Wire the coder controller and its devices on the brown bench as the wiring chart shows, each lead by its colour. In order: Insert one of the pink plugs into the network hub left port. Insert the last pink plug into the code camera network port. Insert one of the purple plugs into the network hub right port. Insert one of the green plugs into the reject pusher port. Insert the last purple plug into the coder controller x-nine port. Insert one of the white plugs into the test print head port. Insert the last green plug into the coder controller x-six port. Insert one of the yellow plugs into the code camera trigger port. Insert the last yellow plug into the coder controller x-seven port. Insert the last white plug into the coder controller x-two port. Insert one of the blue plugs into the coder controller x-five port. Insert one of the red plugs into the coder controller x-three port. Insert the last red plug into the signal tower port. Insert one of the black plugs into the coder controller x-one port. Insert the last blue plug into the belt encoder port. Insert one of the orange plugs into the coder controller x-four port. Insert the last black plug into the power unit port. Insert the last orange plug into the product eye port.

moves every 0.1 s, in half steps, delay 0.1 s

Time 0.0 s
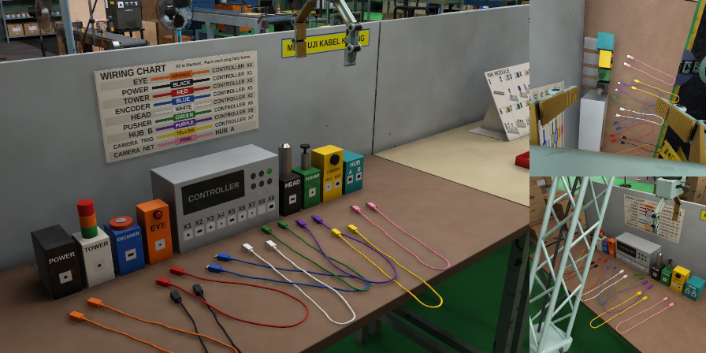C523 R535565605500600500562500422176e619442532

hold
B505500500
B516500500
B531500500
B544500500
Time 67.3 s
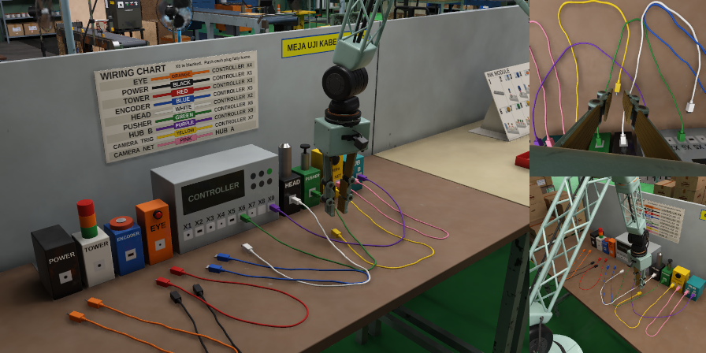C523 R542655571498600505410500456027e579463533

hold
R505522491500502500500
R508546484
R508562484500502500500
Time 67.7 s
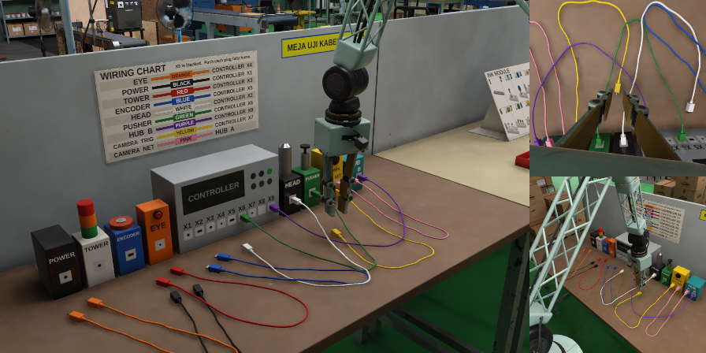C523 R543655571498600505410500456027e579464534

R506560489500502500500
R504548494
R499532498
R501512497
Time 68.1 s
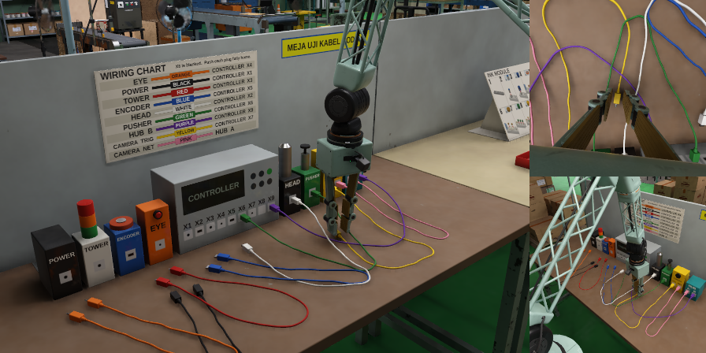C523 R544669568498600505409500457027e573472539

R500504500
hold
R500500500500500500473
hold
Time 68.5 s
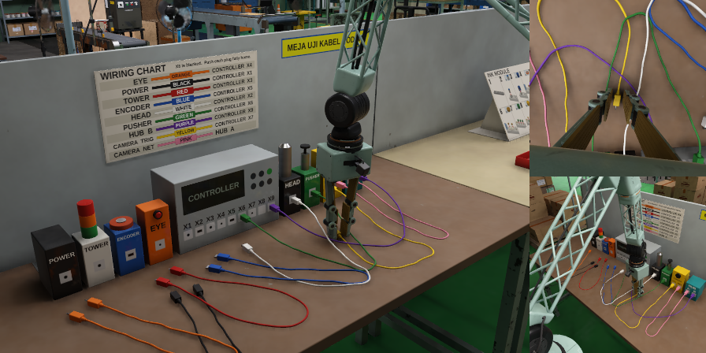C523 R544671568498600505409500458027e572474539

hold
hold
hold
hold
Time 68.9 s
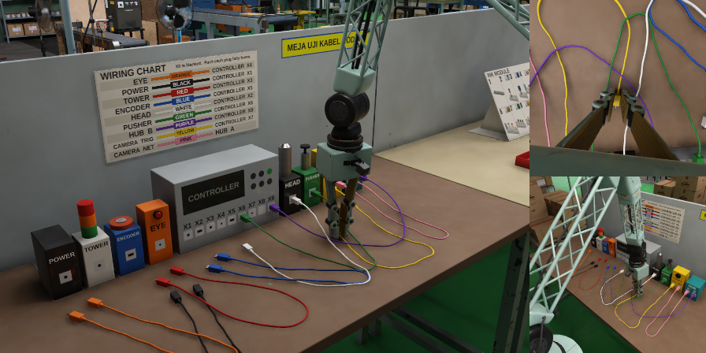C523 R544671568498600505409500458015e572474539

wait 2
R500480500
R500456500
R497428499500498500500
R487414501498494501500
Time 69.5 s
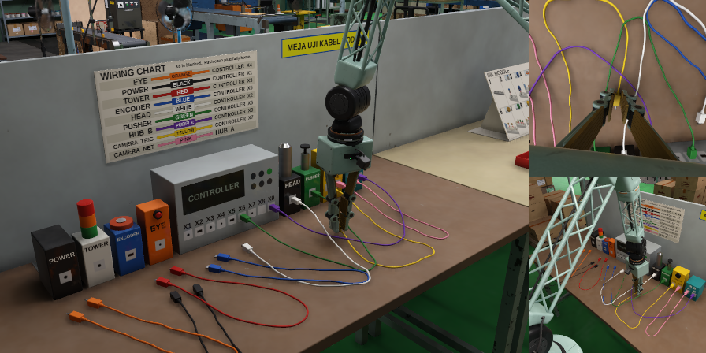C523 R544664568498600505410500457015e574470537

R461416501497490499500
R435432501499490498500
R410462503499490498500
R399484503499490498500
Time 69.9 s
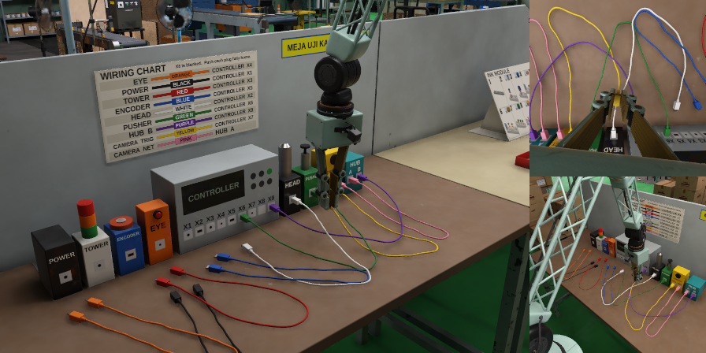C523 R534648568498600505413500452015e579460528

R391500504499490503500
R390504503499490503500
R392504502502488504500
R397512502502488504500
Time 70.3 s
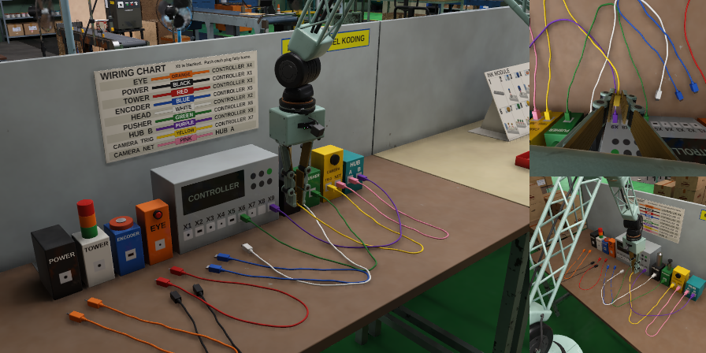C523 R512647569499600504416501445015e569466525

R413530504502490506500
R431546505500490506500
R459552506500492506500
R483546505
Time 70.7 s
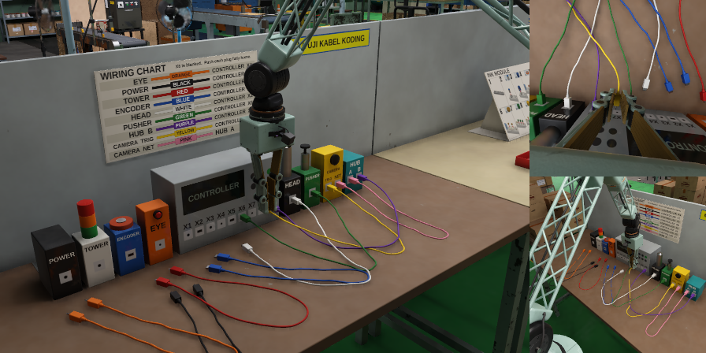C523 R495654570499600504421501439015e558476525

R492530508
R493516509
R493506509
R495502509
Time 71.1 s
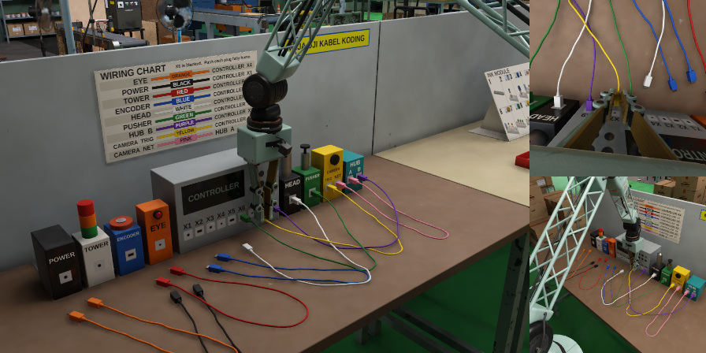C523 R493659572497600504421500438015e555481527

hold
hold
hold
R498502501
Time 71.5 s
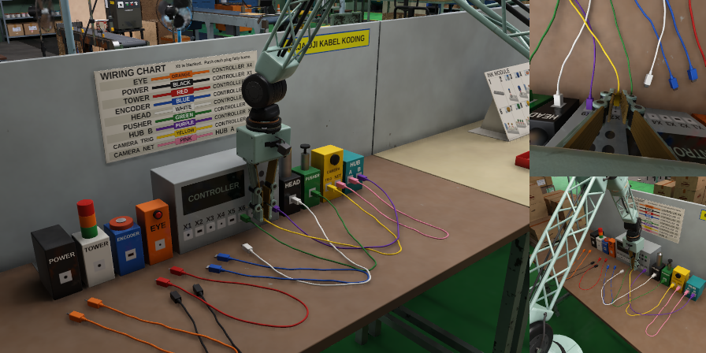C523 R493660572497600504421500438015e555482528

R496502506
R495502509
R495500509
R492500508
